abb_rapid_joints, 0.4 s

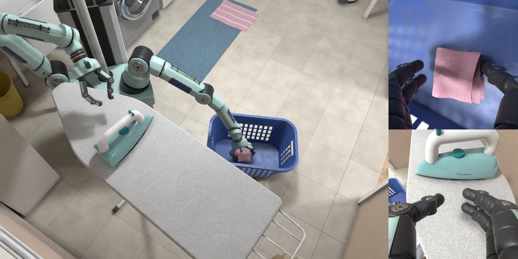R joints -99 -6 -37 118 -69 59 132, 437 38 977, 70 31 -64, 40 -91 -1, 33, tips 0 -28 176, 15 26 178, -15 27 178. L joints 65 94 -2 38 3 11 13, 414 796 45, 26 27 -93, 0 -96 -28, 109, tips 0 67 177, 15 -65 178, -15 -65 178. Torso joints 166. Camera 1287 215 2030, -50 13 -86, 24 97 1
T_ROB_R: MoveAbsJ [-98.5,-5.6,-37.4,117.7,-69.0,59.2,132.1], vmax, fine, tool0;
T_ROB_R: g_MoveTo 32.7;
T_ROB_R: Set_thumb [0.0,-28.4,176.1];
T_ROB_R: Set_index [15.2,26.4,178.0];
T_ROB_R: Set_middle [-15.2,27.1,178.0];
T_ROB_L: MoveAbsJ [65.2,93.8,-1.7,37.8,2.9,11.2,12.7], vmax, fine, tool0;
T_ROB_L: g_MoveTo 109.4;
T_ROB_L: Set_thumb [0.0,66.5,176.7];
T_ROB_L: Set_index [15.2,-65.3,178.4];
T_ROB_L: Set_middle [-15.2,-65.5,178.4];
Set_torso [166.3];

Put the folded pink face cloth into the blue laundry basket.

T_ROB_R: g_MoveTo 33.0;
T_ROB_R: Set_thumb [0.0,-28.2,175.9];
T_ROB_R: Set_index [15.2,26.5,177.9];
T_ROB_R: Set_middle [-15.2,27.0,178.0];
T_ROB_L: MoveAbsJ [63.3,95.1,-3.9,35.5,3.4,12.1,14.7], vmax, fine, tool0;
T_ROB_L: g_MoveTo 111.5;
T_ROB_L: Set_thumb [0.0,68.6,176.7];
T_ROB_L: Set_index [15.2,-65.7,178.4];
T_ROB_L: Set_middle [-15.2,-65.9,178.4];
